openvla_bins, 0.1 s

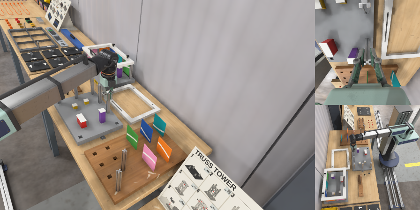R -264 -43 1120, -15 78 61, 78 -29 56, 15. Base. Camera 805, 15 -78 -61

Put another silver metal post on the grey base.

128 129 129 128 128 128 20 128 128 128
